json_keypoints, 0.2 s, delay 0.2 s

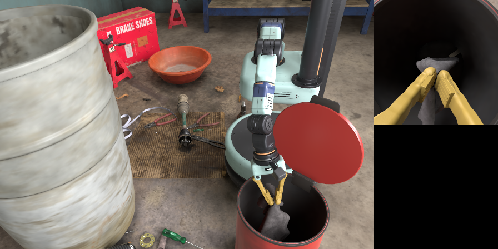R 15 450 352, -24 33 -91, 96 18 -19, 2. Camera 75 1007 1041, 23 -76 -61, -97 -24 -8
{"arm": {"points": [43.8, 410.5, 461.4, 4.0, 448.1, 354.1, 25.1, 452.1, 349.9]}}

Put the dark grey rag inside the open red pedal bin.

{"arm": {"points": [45.7, 411.1, 447.2, 7.0, 449.1, 339.7, 26.3, 452.8, 335.9]}}
